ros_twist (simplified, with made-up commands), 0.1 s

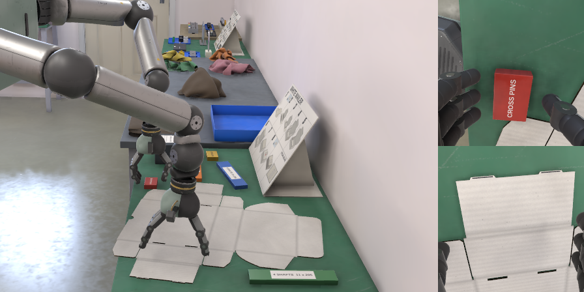R 599 -195 63, -10 -1 -99, -99 0 10, 126, tips 0 -75 145, 23 74 147, 0 74 147, -23 74 147. L 427 260 30, -1 0 -100, 98 18 -1, 64, tips 0 42 145, 23 -39 147, 0 -39 147, -23 -39 147. Base. Camera 831 -1365 758, -11 93 -35, 99 13 4

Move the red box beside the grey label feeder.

right_twist: {linear: {x: 0.000, y: 0.000, z: 0.000}, angular: {x: 0.00, y: 0.00, z: 0.00}}
right_gripper: {position: 0.126}
right_thumb: {thumb_x: 0.000, thumb_y: 0.000, thumb_z: 0.000}
right_index: {index_x: 0.000, index_y: 0.000, index_z: 0.000}
right_middle: {middle_x: 0.000, middle_y: 0.000, middle_z: 0.000}
right_ring: {ring_x: 0.000, ring_y: 0.000, ring_z: 0.000}
left_twist: {linear: {x: -0.007, y: 0.001, z: -0.036}, angular: {x: 0.00, y: 0.00, z: 0.00}}
left_gripper: {position: 0.064}
left_thumb: {thumb_x: 0.000, thumb_y: 0.000, thumb_z: 0.000}
left_index: {index_x: 0.000, index_y: 0.000, index_z: 0.000}
left_middle: {middle_x: 0.000, middle_y: 0.000, middle_z: 0.000}
left_ring: {ring_x: 0.000, ring_y: 0.000, ring_z: 0.000}
cmd_vel: {linear: {x: 0.000, y: 0.000}, angular: {z: 0.00}}
